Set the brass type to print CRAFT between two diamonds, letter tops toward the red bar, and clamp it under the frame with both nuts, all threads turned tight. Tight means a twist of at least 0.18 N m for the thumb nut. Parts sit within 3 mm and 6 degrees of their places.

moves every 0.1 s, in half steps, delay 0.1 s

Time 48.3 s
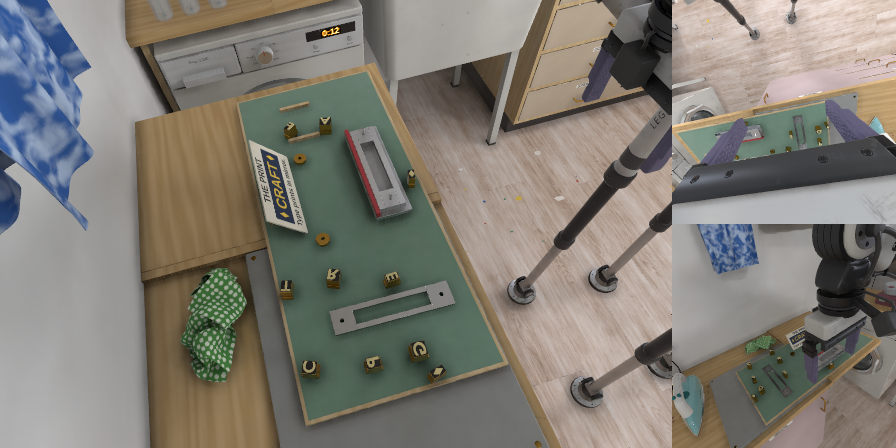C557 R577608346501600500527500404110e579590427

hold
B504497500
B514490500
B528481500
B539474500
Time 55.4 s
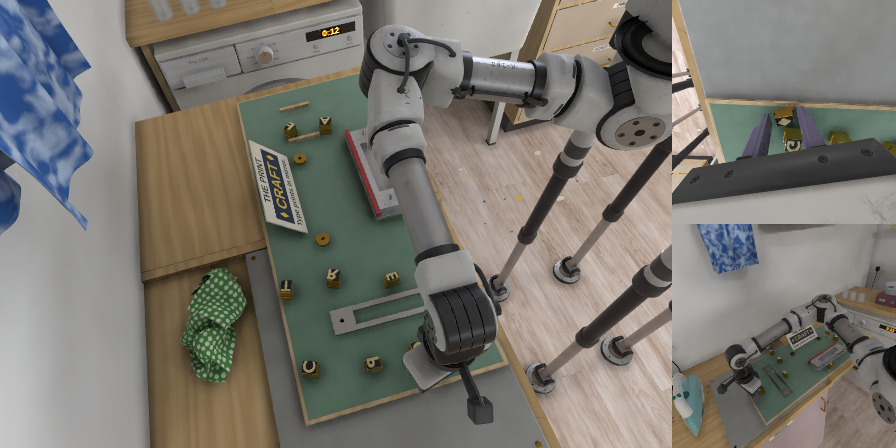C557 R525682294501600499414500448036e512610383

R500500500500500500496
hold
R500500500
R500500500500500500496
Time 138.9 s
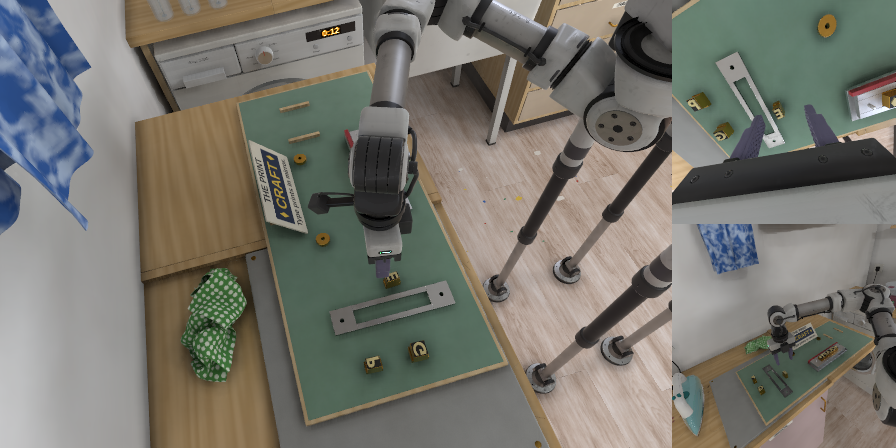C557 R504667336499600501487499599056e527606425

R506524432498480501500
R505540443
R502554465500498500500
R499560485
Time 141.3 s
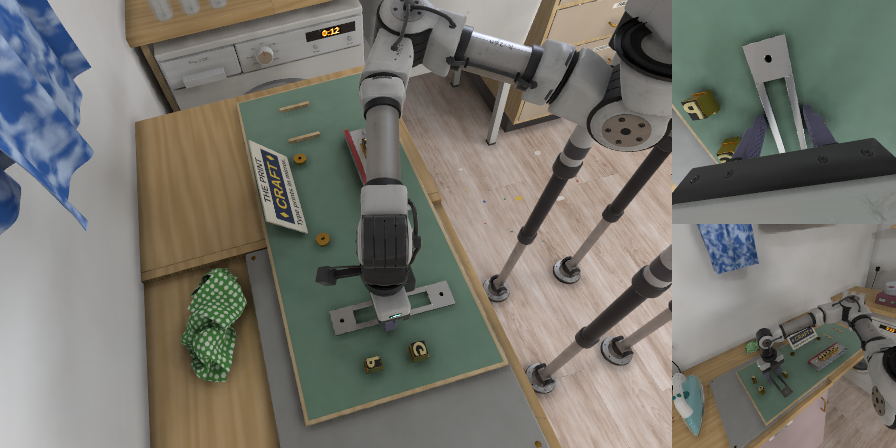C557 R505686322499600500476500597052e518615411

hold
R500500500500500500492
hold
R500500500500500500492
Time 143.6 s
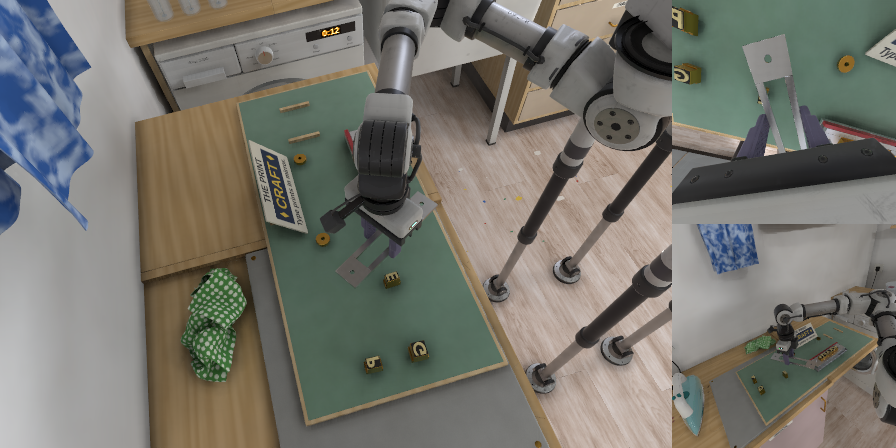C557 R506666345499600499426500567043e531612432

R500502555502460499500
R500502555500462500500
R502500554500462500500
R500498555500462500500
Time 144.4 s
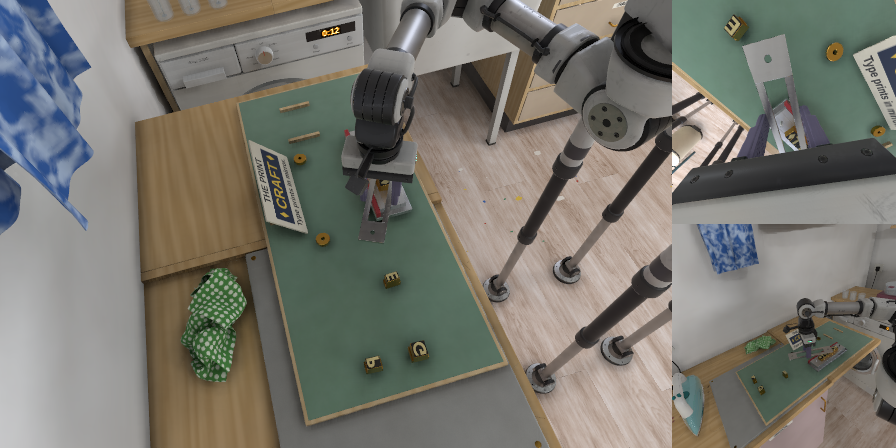C557 R506667368499600499401500517043e546619449

R502502554500460500500
R501500557500462500500e544502527
R500500555500464500500e550478527
R501498557502472499500
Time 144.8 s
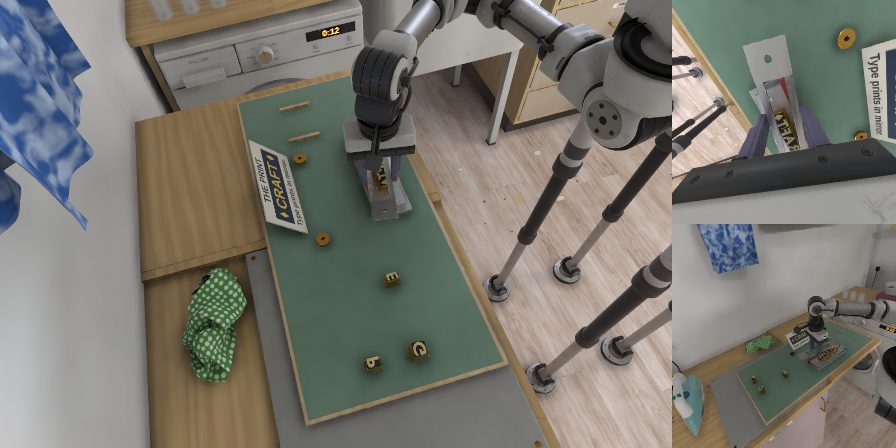C557 R506667379500600499401499488043e554622455

R503500556502482499500
R501508551
R502520542
R502526523
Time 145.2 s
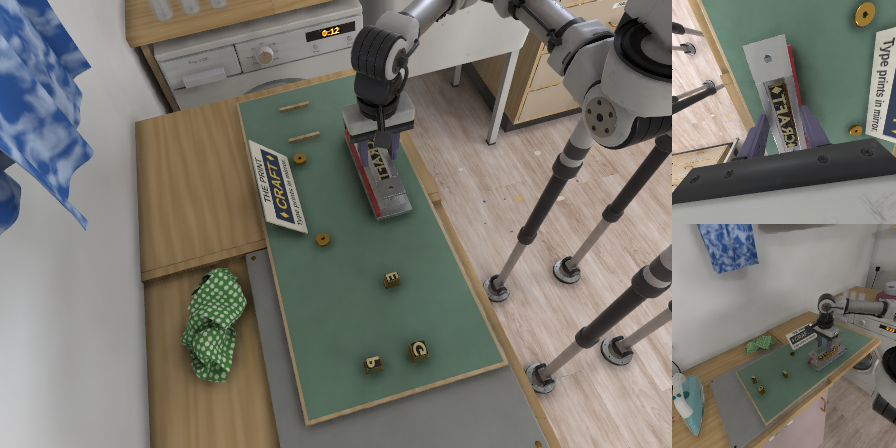C557 R507668390500600499403500474043e564621460

R501526508
R499524498
R497516499500500500500
R497508499
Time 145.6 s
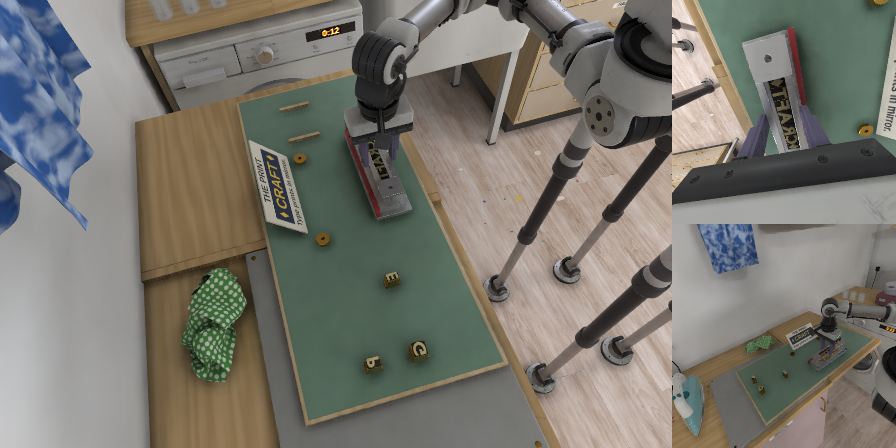C557 R507673393500600499403500474043e566624461

R500502500
hold
hold
R500502500
R502506499500498500500
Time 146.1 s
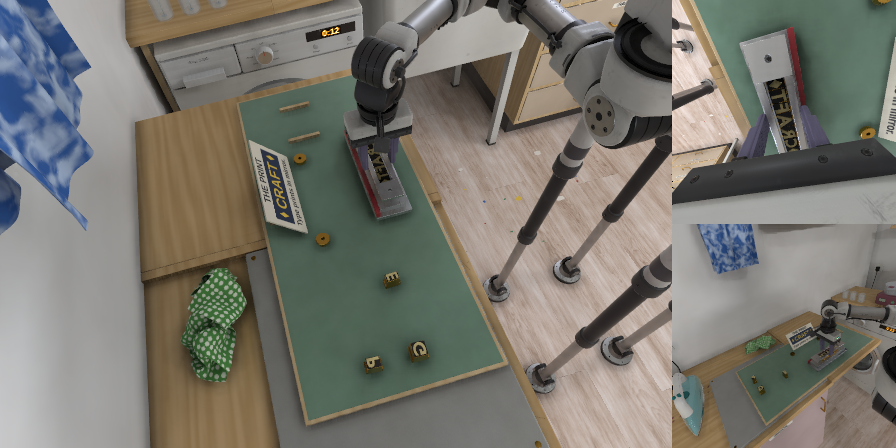C557 R507674393500600499403500474043e566625461

R502508499
hold
R501502502
hold
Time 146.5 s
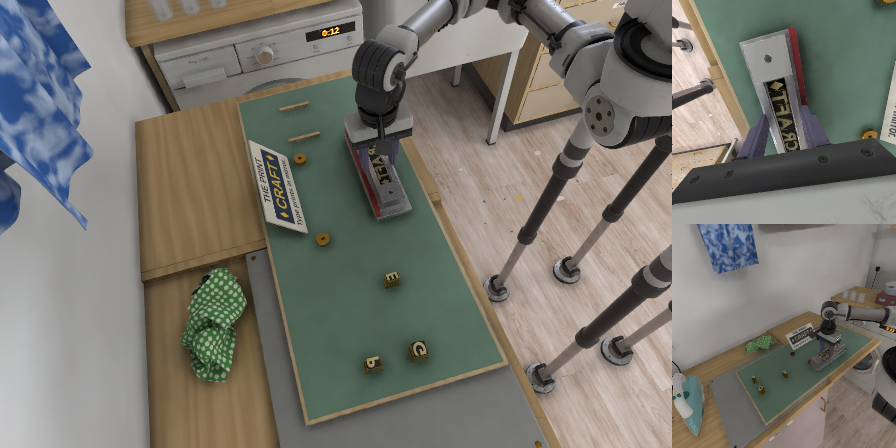C557 R507676393500600499404500473043e566625461

hold
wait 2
R500500500500502500500
hold
hold
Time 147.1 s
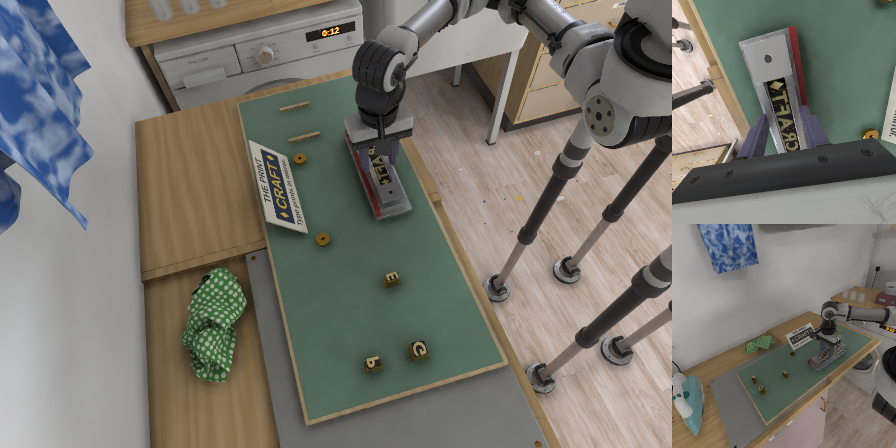C557 R507676393500600499403500474043e566626461

hold
R498498501
hold
hold
R500500500
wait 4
R500502500
R500504500
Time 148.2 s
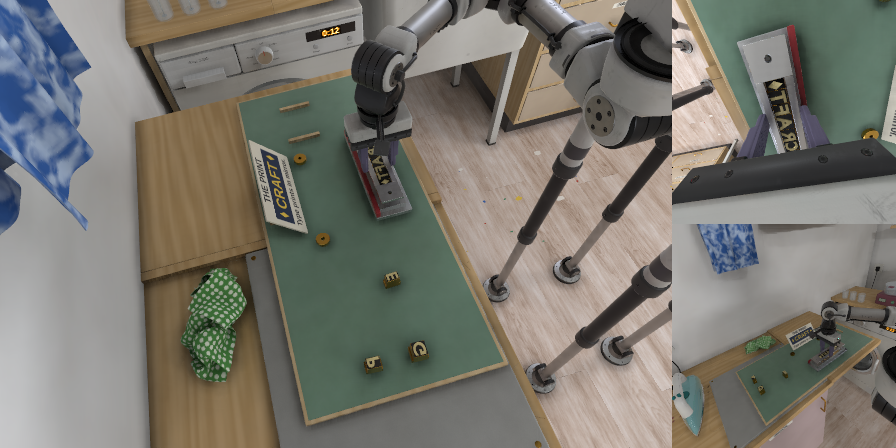C557 R507676393500600499403500474043e566626461

hold
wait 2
R502500499
R502502499
R500506500
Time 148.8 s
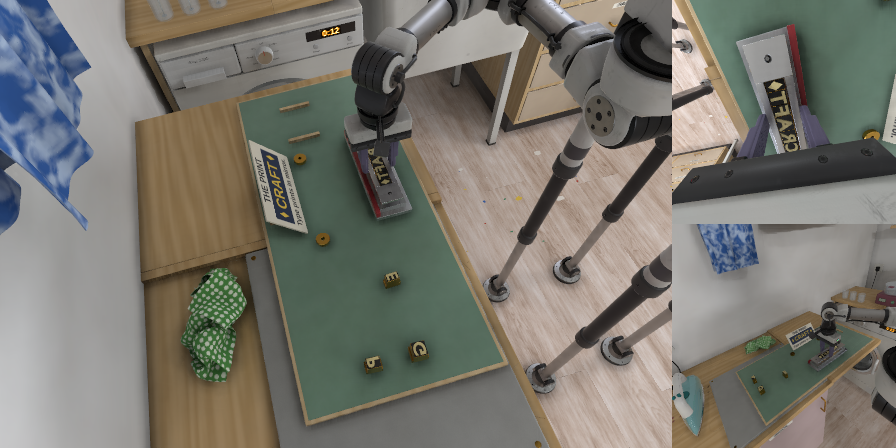C557 R507677393500600499403500474043e566626461

R500508500
R500508500
R500506500
R500504500
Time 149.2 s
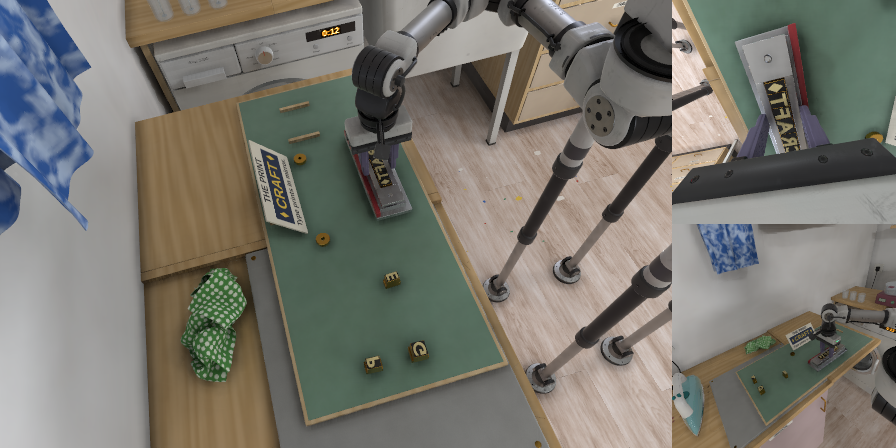C557 R507679393500600499403500474043e566627461

R500504500
hold
hold
hold
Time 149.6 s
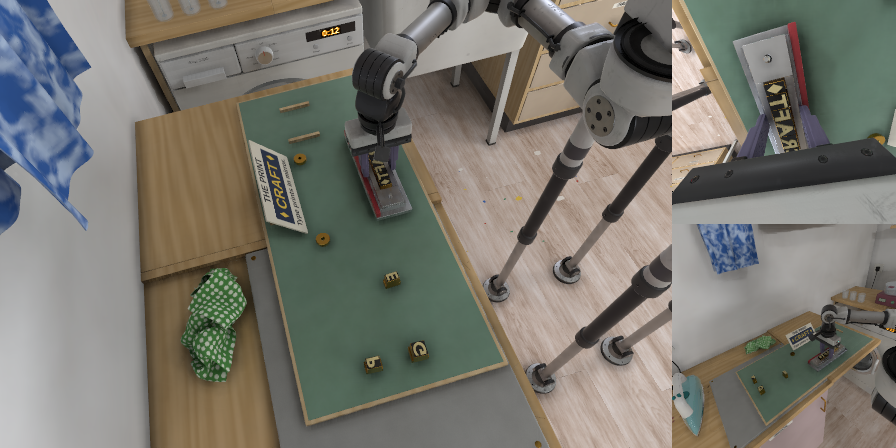C557 R507680393500600499403500474043e566627461

R500500500
R500502500
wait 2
R500502500500500500514
R500502500500500500510
hold
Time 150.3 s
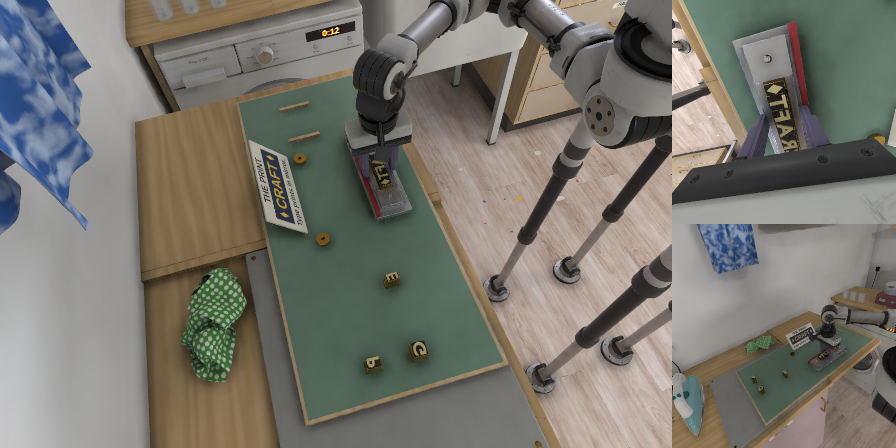C557 R507680393500600499403499474043e567628461

hold
hold
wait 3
R500488500
R502472499
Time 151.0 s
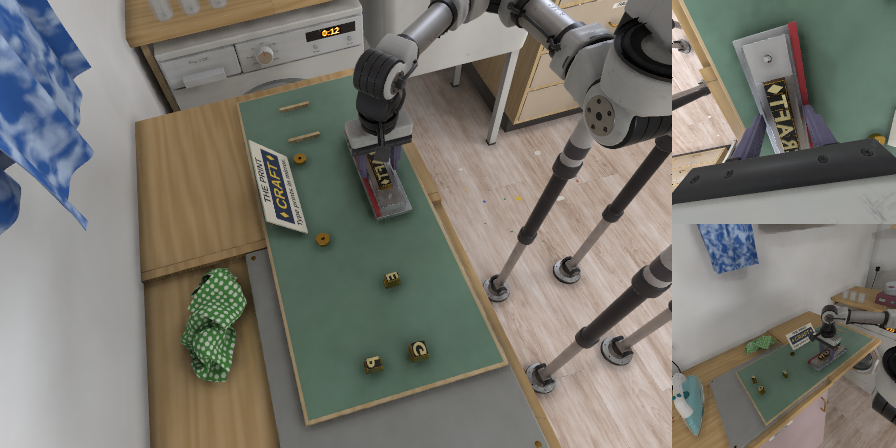C557 R507680393500600499403500474053e567628461

R500456500500498500500
R497450499500496500500
R490456491500482500500
R486470484500470500503
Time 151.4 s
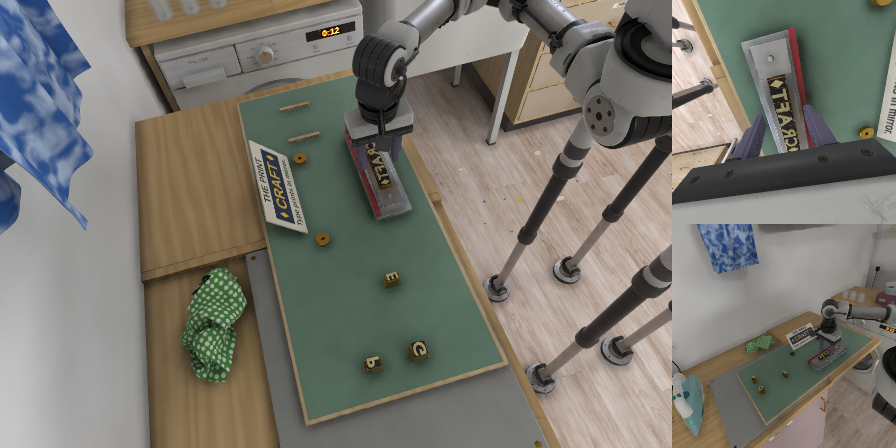C557 R507672393500600499404499473053e566624461

R481484475500462500500
R479492471500460500497
R477498470500460500500
R477502470500460500492
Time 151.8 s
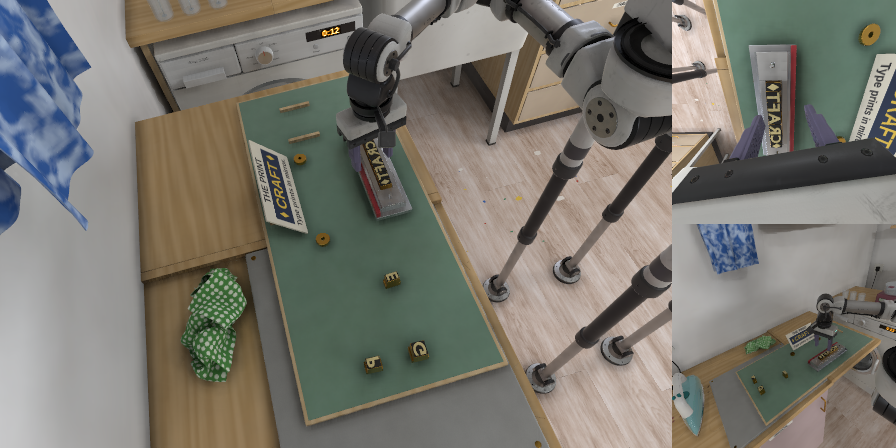C557 R503668389500600499413500450056e560622458

R477502470500462500500
R476502468500462500492
R476502468500460500500
R476504468500460500500
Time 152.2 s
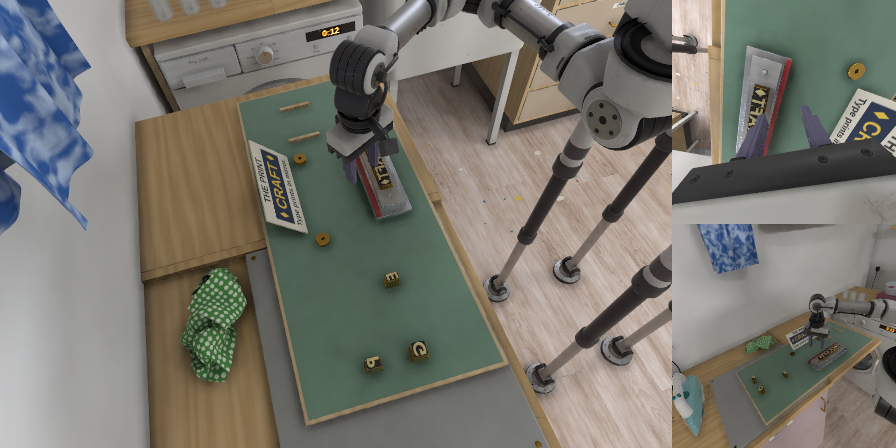C557 R498668383501600499430500428046e553622454

R476504468500462500500
R478502468500462500496
R478502468500460500500
R478504468500460500500
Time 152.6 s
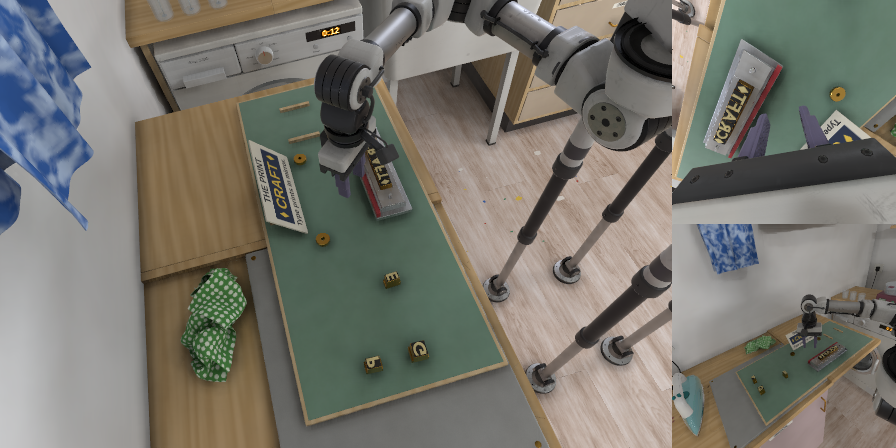C557 R494669376501600499453500412042e545623449

R477504470500462500500
R477502470501462502500
R477502470499460503500
R478502468498460501503
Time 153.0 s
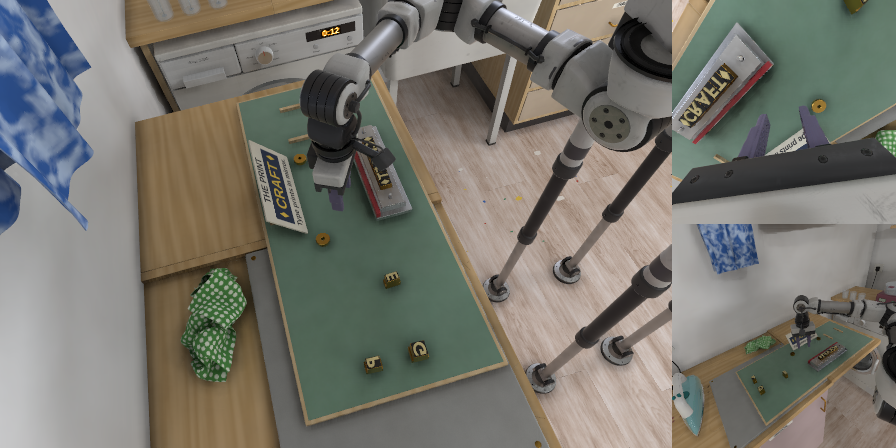C557 R489670370501600500479500402042e539624444

R477504470500462500500
R477504470500462500500
R479502471500460500500
R482504473500462500495
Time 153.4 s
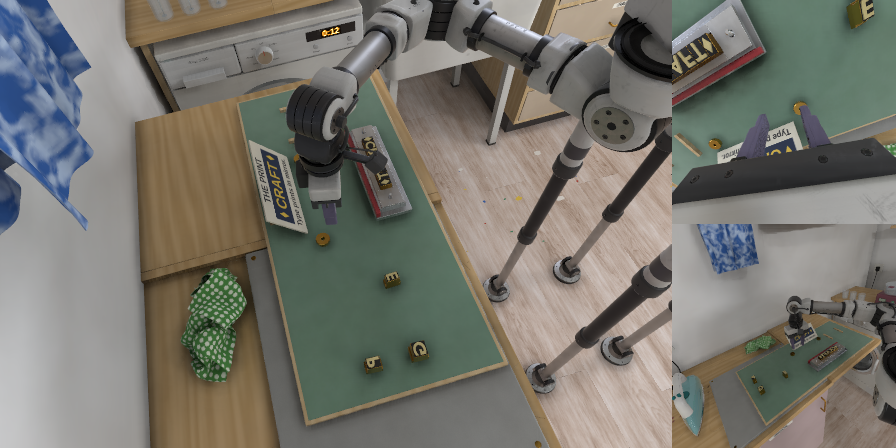C557 R484670364501600500508500400045e534624438

R482512474500464500500
R483522476500470500500
R490540484501482502505
R497554492
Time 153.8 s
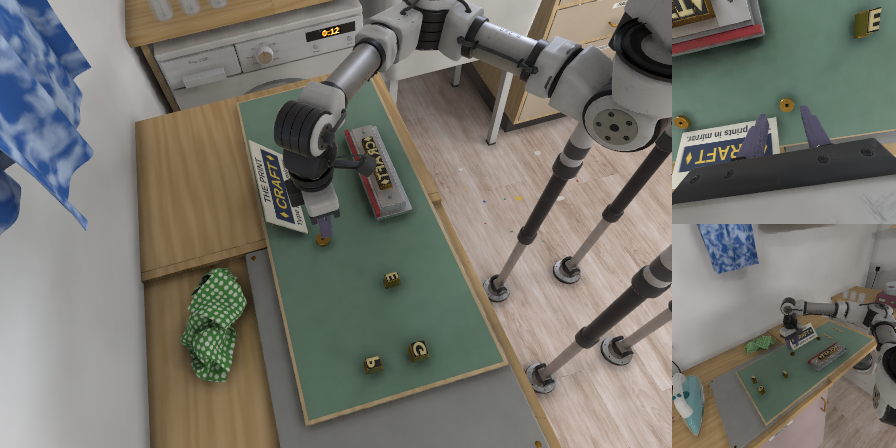C557 R480673358502600500533500405040e529625433

R499554498
R498544501
R499530503
R501518502
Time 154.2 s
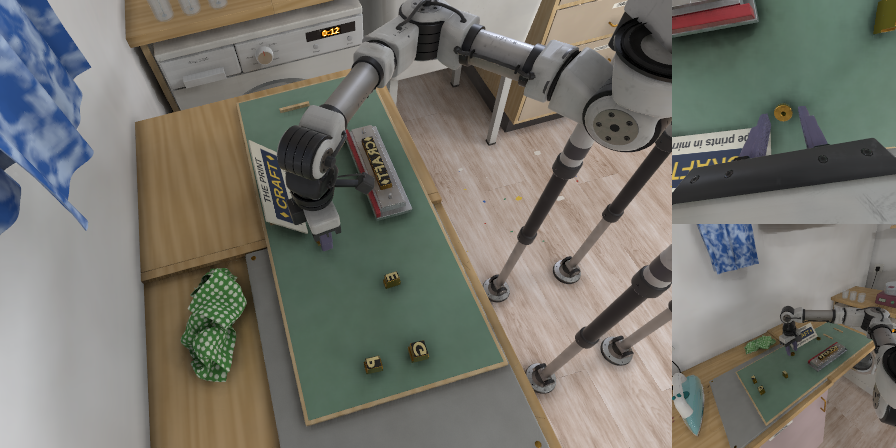C557 R480683357501600501535500406040e529630433

R501508502
R500504500
hold
hold
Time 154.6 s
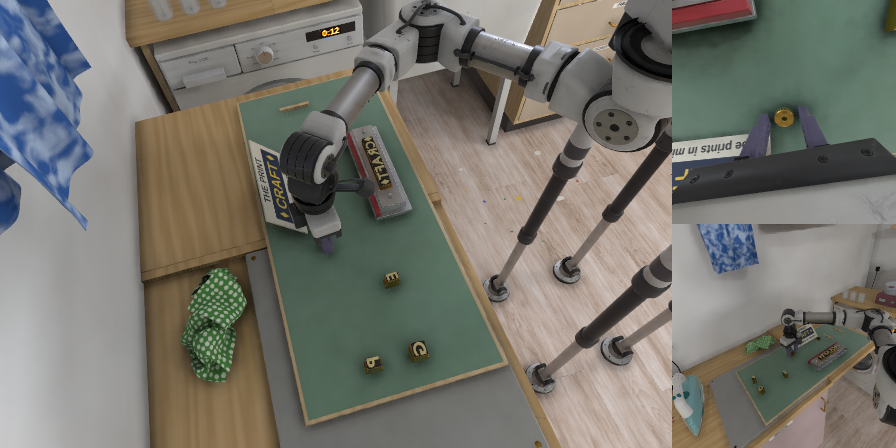C557 R480685358501600501535500406040e529631433

R500498500500500500493
R497498499
hold
hold
hold
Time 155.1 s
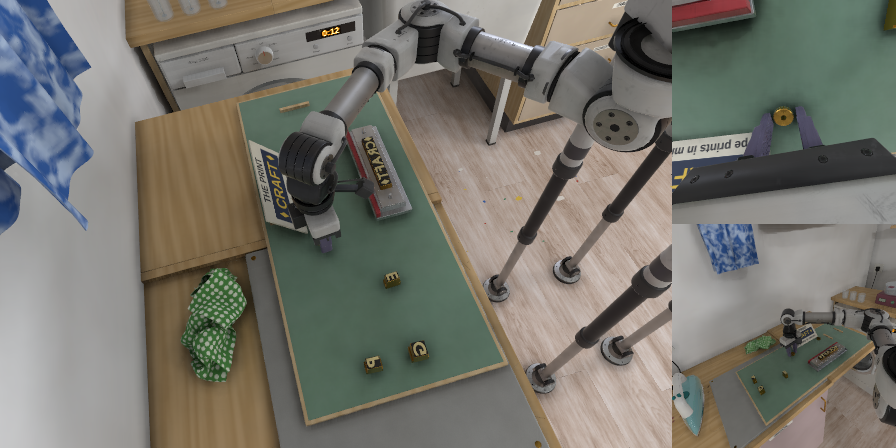C557 R480685357501600501535500406033e529631433

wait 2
R500500500500500500495
hold
R500500500500500500495
hold
R500500500500500500495
hold
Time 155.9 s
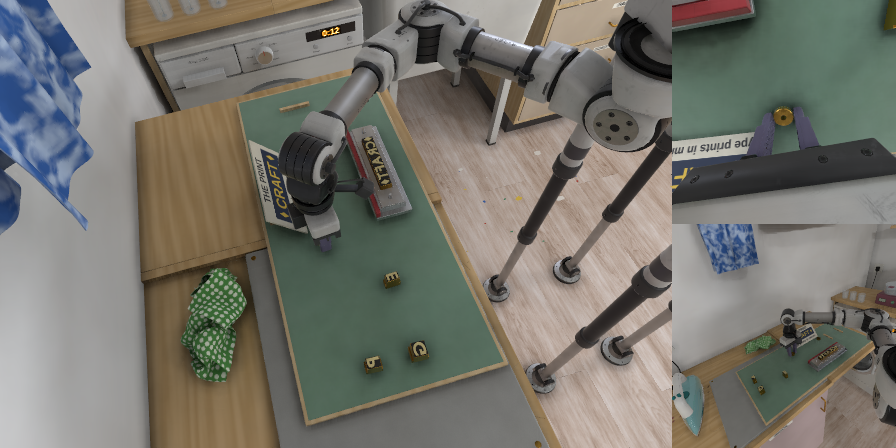C557 R479685357501600501535500406026e529631433

R500500500500500500495
hold
R500500500500500500495
hold
R500500500500500500504
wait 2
R500490500
R498478501
R499464498
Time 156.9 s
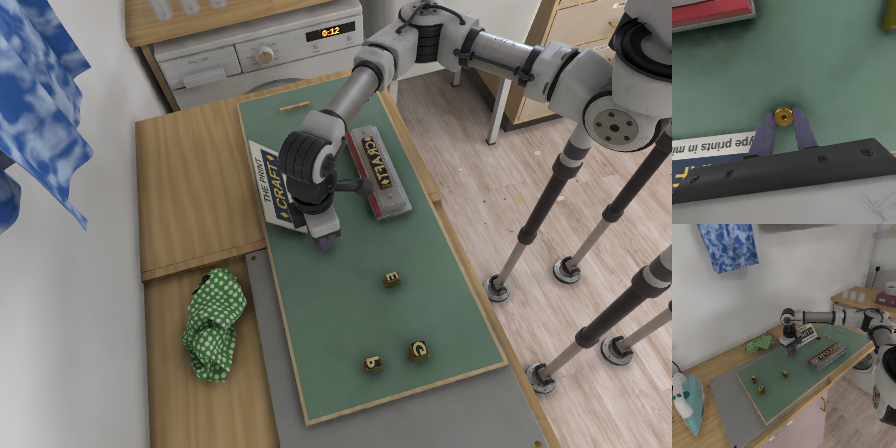C557 R479684357501600501535500406025e529631433

R501452497499498498500
R506440498500494500500
R513436506500490500500
R533448520500484500500e519484523
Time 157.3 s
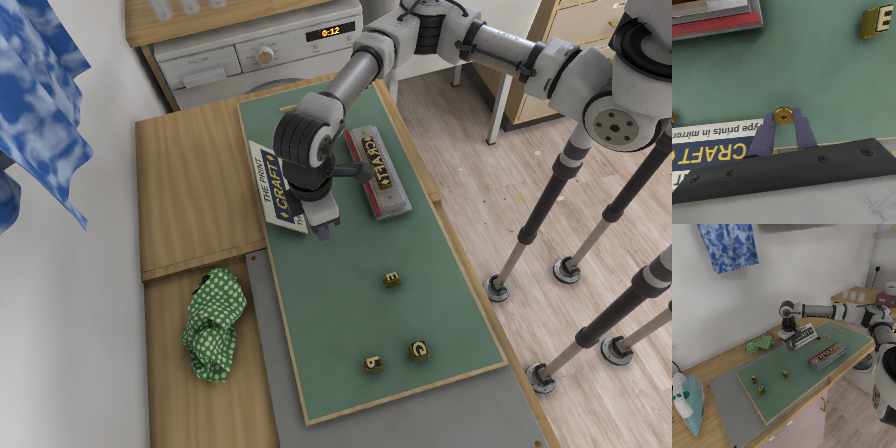C557 R480673357501600501538500407025e529626432

R551468535499480498500
R563488541499476498500
R566496542500476500500e550486552
R567498540500476500500e557470552
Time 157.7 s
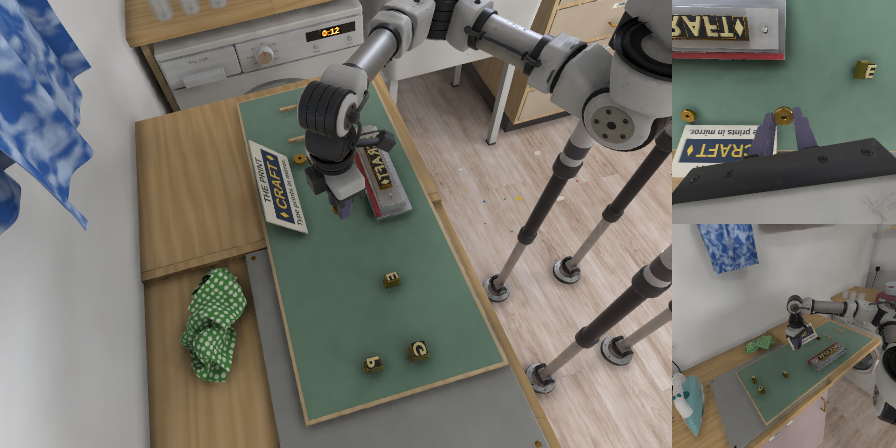C557 R491668364501600500551500414025e535624439

R567498540500478500500
R566502536501478497500
R561502534501478497500
R552506528499484498500
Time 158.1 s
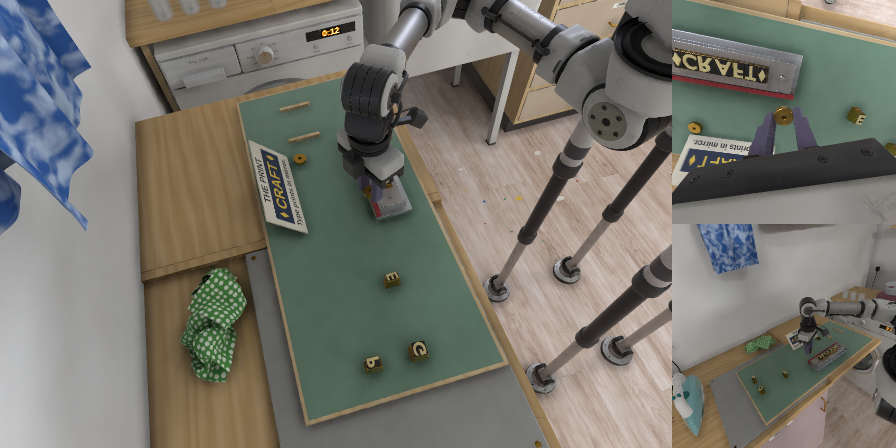C557 R504668372501600501564500423025e546621449

R542512523500490500500
R524522515
R509528507
R503526501
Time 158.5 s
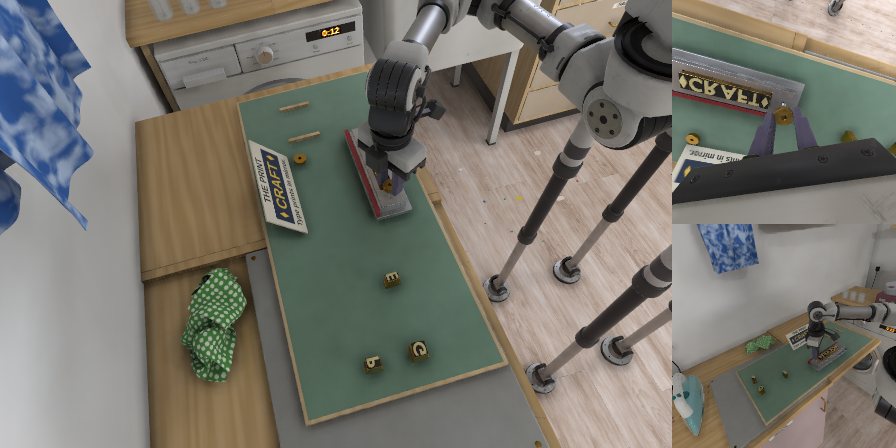C557 R512671376500600501569500428025e554624455

R500520500
R500510500
hold
hold
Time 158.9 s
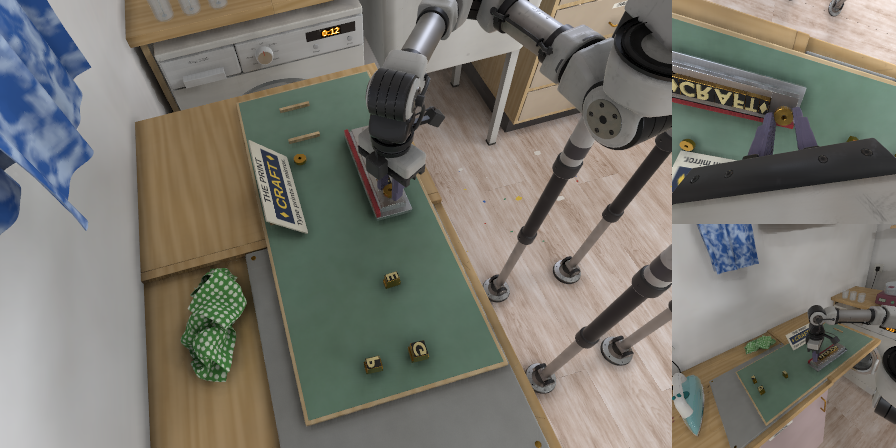C557 R512674376501600501569500428025e554626455

R500502500
R502504499
R502504499
R500504500
R500504500
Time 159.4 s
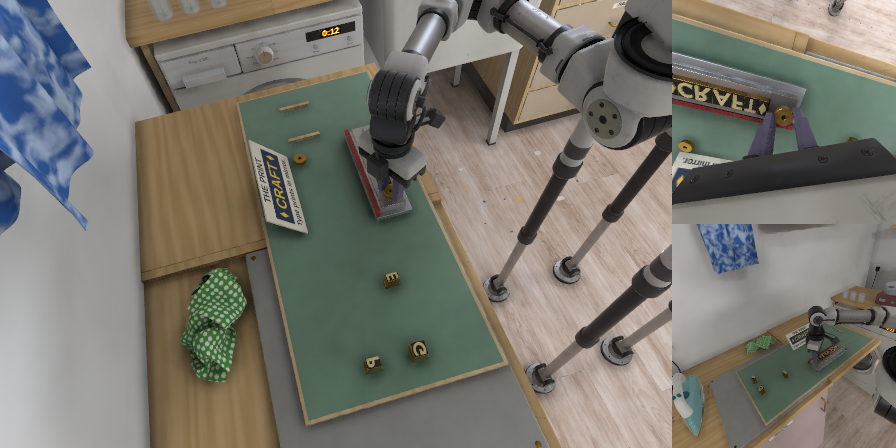C557 R512675376501600501569500428025e554626455

R500504500
hold
R500502500
hold
hold
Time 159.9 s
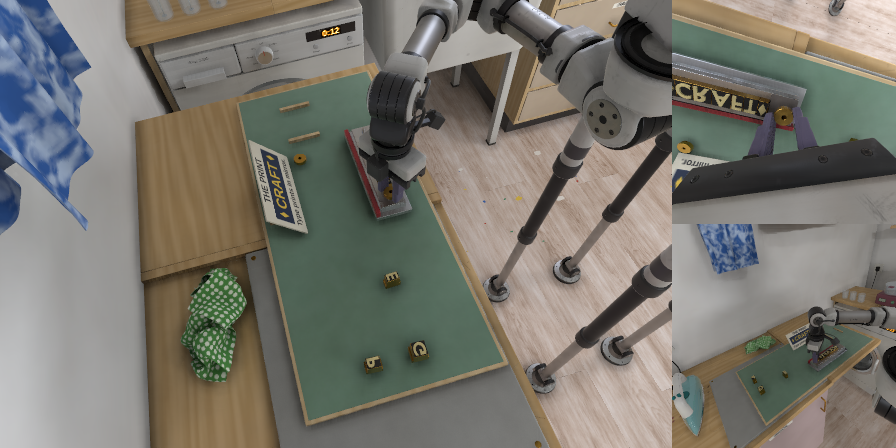C557 R512676376501600501569500428025e554626455

R500500500500516500500
R500500500500532500500
R500500500500540500500
R500500500500540500500
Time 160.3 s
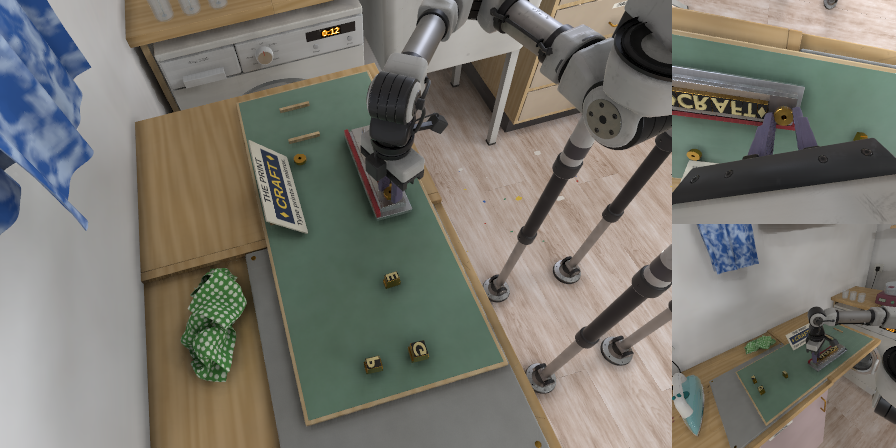C557 R512676376501600501558500419025e554626455

R501500502500540500500
R501500502500540500500
R500500500498542501500
R500500500500542500500
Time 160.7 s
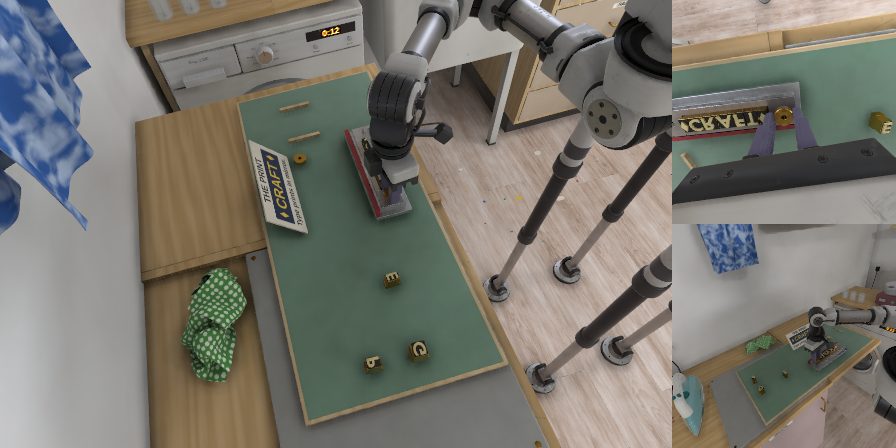C557 R512676376501600501532500405025e554625455

R500500500500540500500
R498500501500540500500
R498500501500540500500
R500500500500540500500
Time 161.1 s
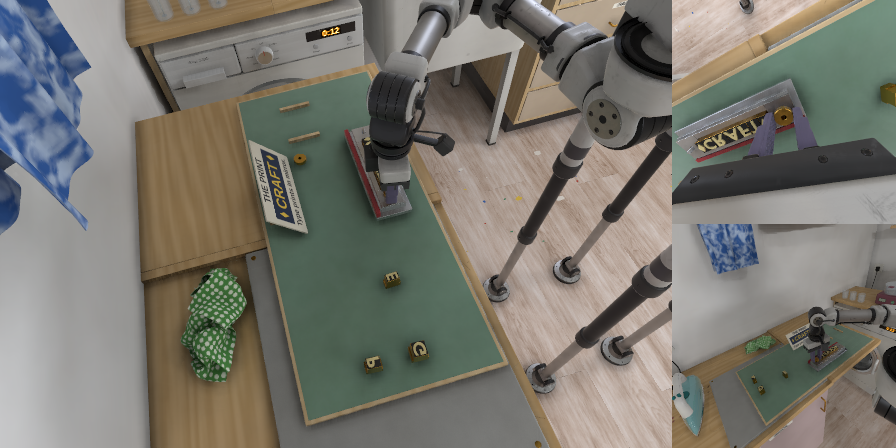C557 R512676376501600500503500400025e555623455

R502500499500540500500
R500500500500540500500
R501500502500540500500
R501500502500540500500
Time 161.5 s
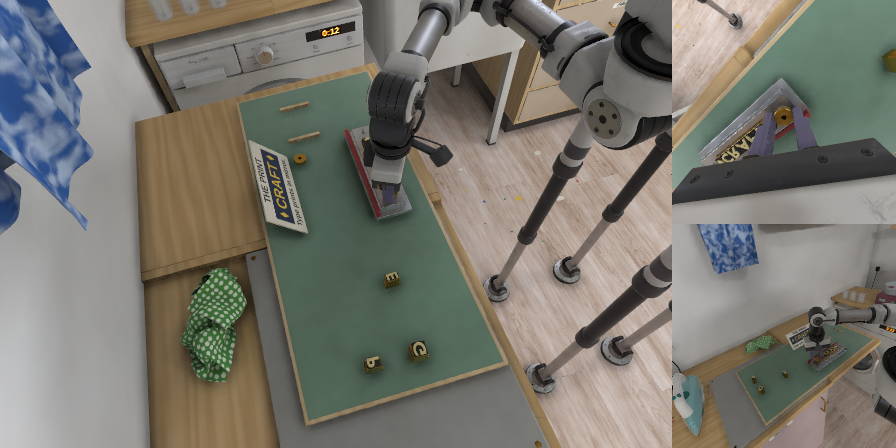C557 R512676376501600500475500403025e555622455

R501500502498540501500
R500500500500540500500
R500500500500540500500
R500500500500540500500
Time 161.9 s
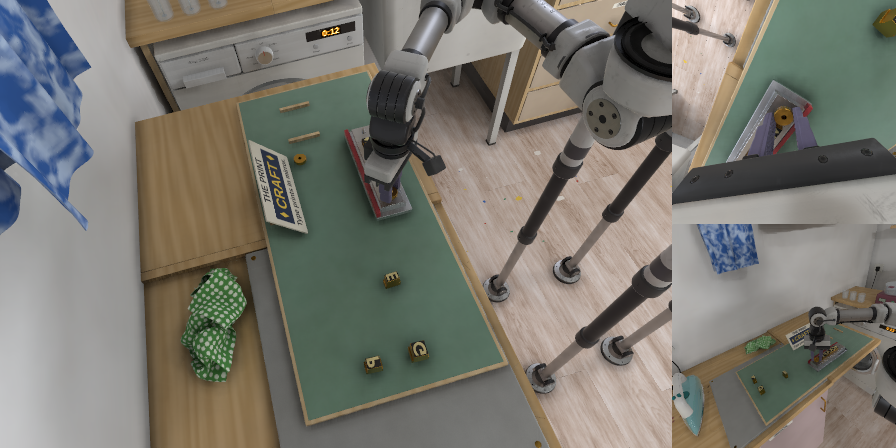C557 R512676376501600500448500415025e556620455

R501500502500542500500
R500500500500538500500
R500502500500524500500
hold
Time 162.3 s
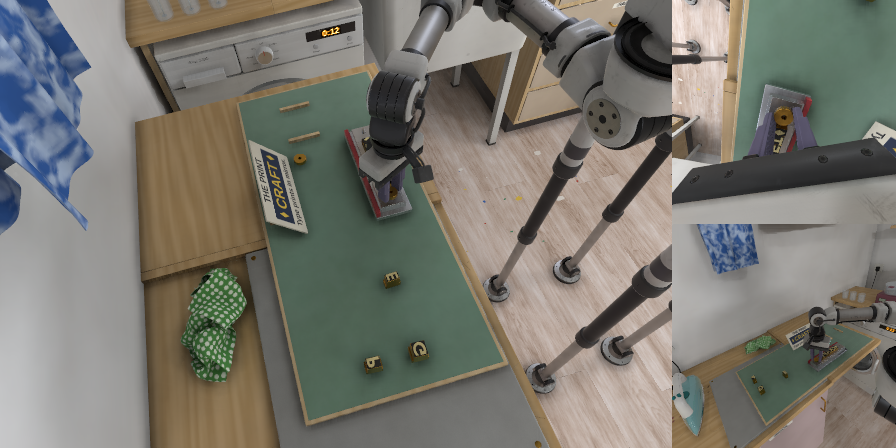C557 R512676376501600499427500432025e556619455

R500502500
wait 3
R500502500
R500504500
R500504500
hold
hold
R500506500500516500500
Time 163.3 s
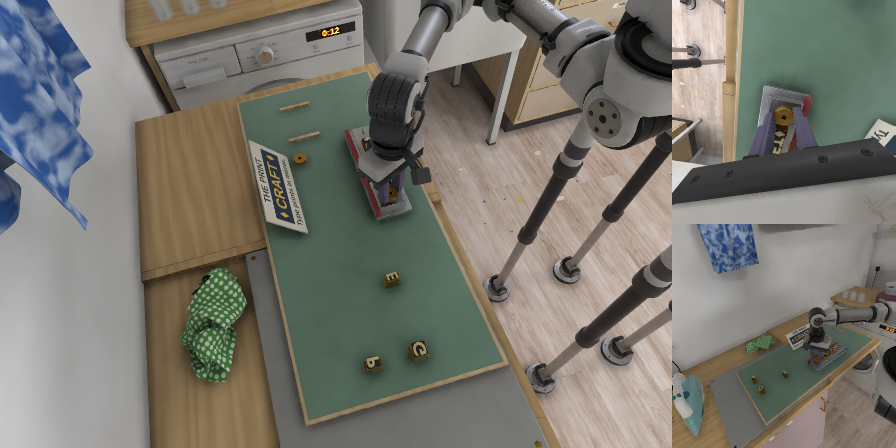C557 R512677376500600499426500433025e556619455

R500506500500530500500
R500506500500536500500e500504500
R500506500500536500500
R500508500500538500500
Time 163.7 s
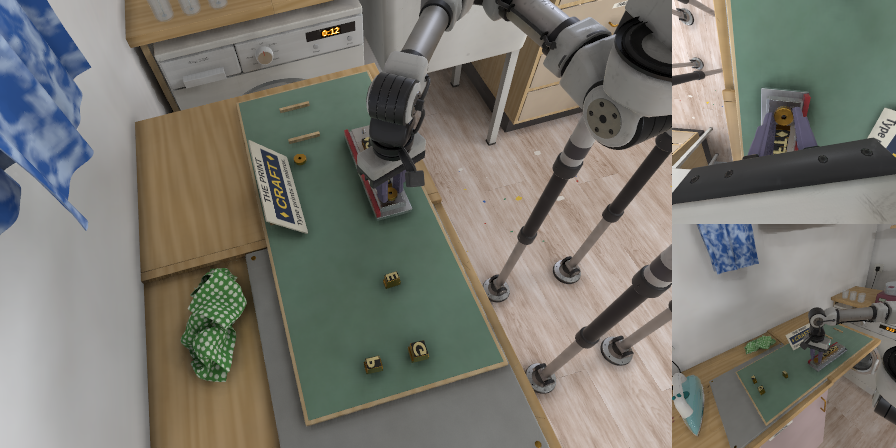C557 R512677376500600499416500446025e556619455

R500508500500538500500
R500506500500538500500
R500506500500538500500
R500506500500536500500
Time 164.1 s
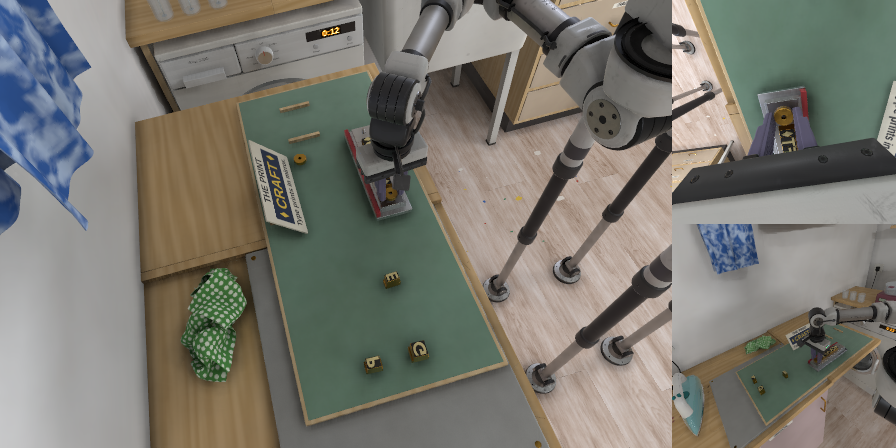C557 R512677376500600499405500470025e556618455

R500506500500536500500
R500506500500538500500
R500506500500538500500
R501506502500538500500
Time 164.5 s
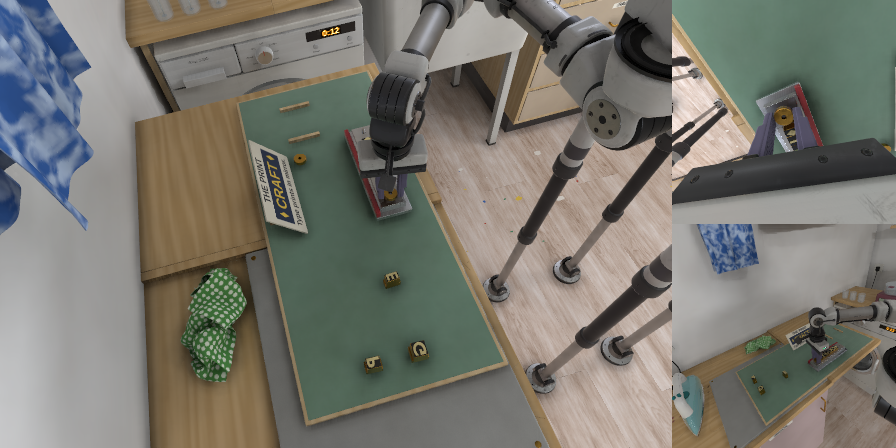C557 R512677376500600499400500495025e556616455

R501506502500538500500
R501506502500538500500
R501506502500534500500
R501506502500522500500
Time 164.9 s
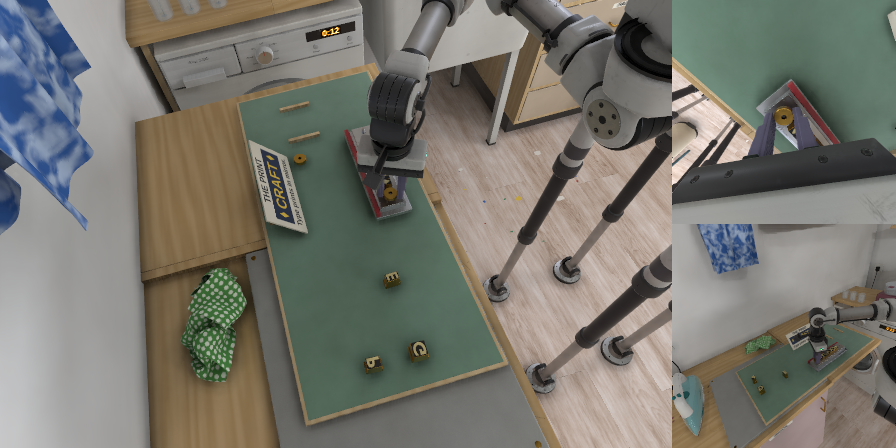C557 R512677376499600499402500522025e556615455

hold
hold
R501504502
R500504500500502500514
R501504502500502500506
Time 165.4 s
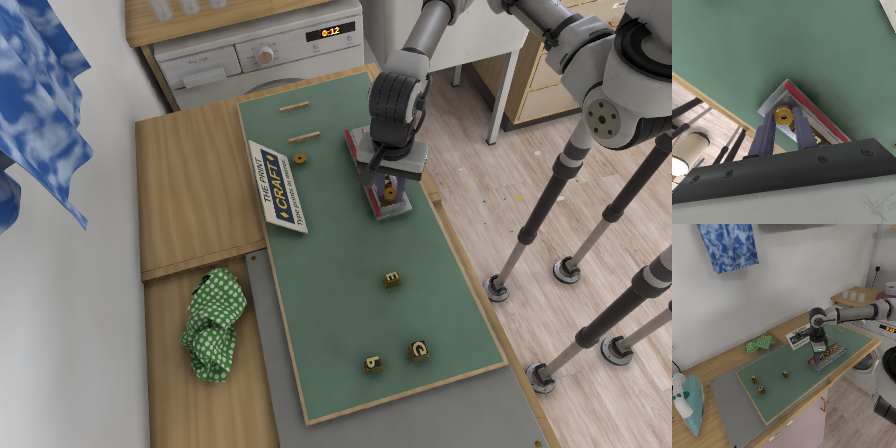C557 R512677376499600499405500531025e557614455

hold
hold
hold
hold
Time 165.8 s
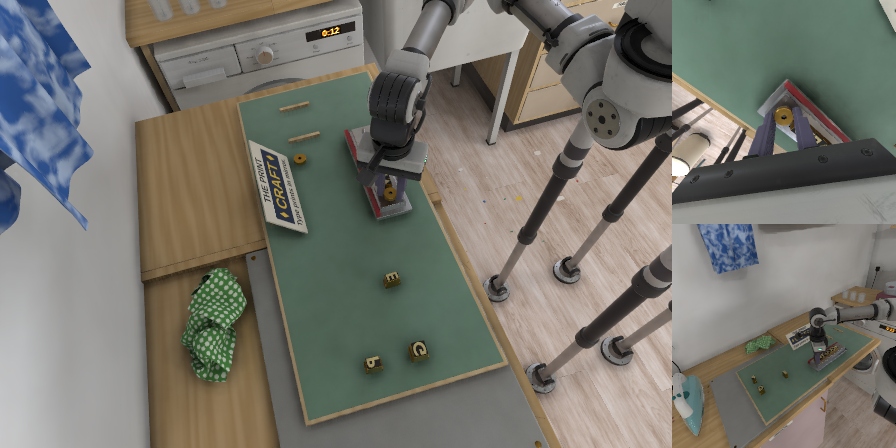C557 R512677376499600499405500532029e557614455

R500500500
R499492498
R499486498
R498488501
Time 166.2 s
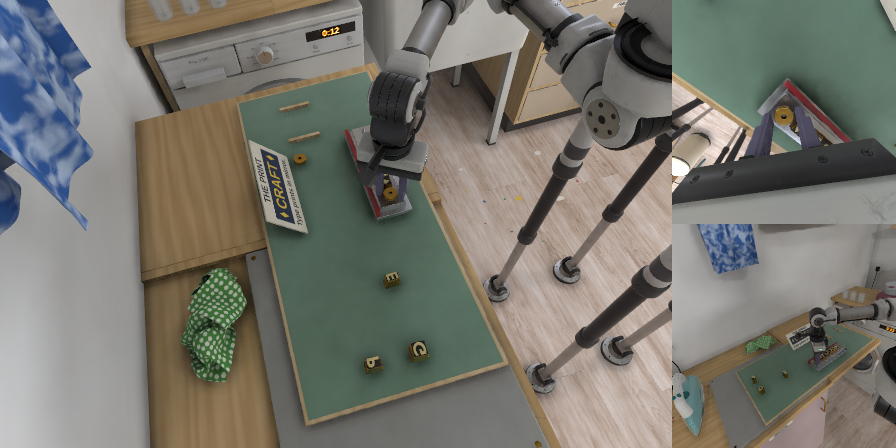C557 R512676376499600499405500532031e557614455

R498492501500492500500
R499496498500456500500
R499498498500416500495
R499500498502392499500
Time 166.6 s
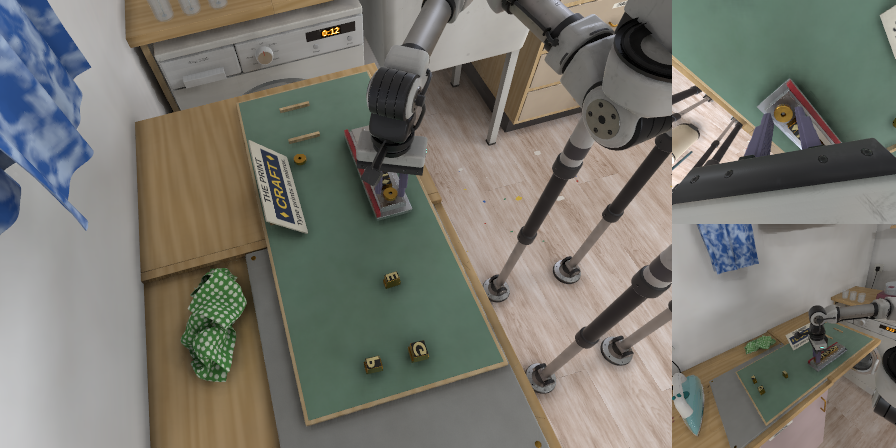C557 R511675376499600499401499512031e557614455

R500502500502388499495
R500502500500388500500
R500502500500388500500
R500500500500388500495
